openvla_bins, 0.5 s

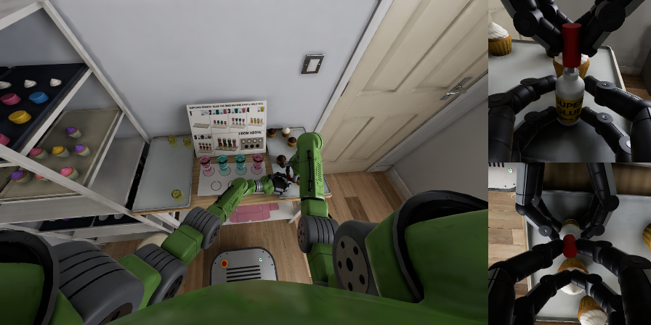R 239 68 799, 0 55 84, -18 -82 54, 7, tips 19 -11 146, 18 12 145, -18 6 145, -18 -4 145. L 219 106 852, 94 -5 33, 23 82 -53, 22, tips 19 19 146, 18 -19 147, -18 -20 146, -18 19 147. Base. Camera 807, 0 -55 -84

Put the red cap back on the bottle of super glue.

128 130 131 128 128 128 0 128 128 128 128 128 128 128 128 128 128 128 128 128 128 128 128 128 128 15 128 128 128 128 128 128 128 128 128 128 128 128 128 128 128
